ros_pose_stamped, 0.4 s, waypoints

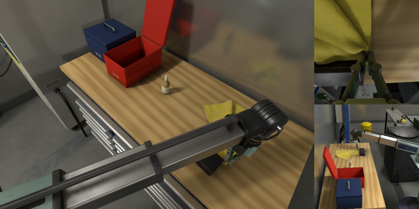R 759 -357 28, -17 1 -99, -6 -100 0, 5. Base. Camera 393 -322 624, 48 42 -77, 69 -73 3
pose: {position: {x: 0.7595, y: -0.3575, z: 0.0283}, orientation: {x: -0.996, y: 0.030, z: 0.086, w: 0.002}}
gripper: {position: 0.0046}
base: {forward: 0.0000, left: 0.0000, turn_left: 0.000}

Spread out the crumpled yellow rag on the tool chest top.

pose: {position: {x: 0.7592, y: -0.3578, z: 0.0259}, orientation: {x: -0.996, y: 0.031, z: 0.086, w: 0.002}}
gripper: {position: 0.0278}
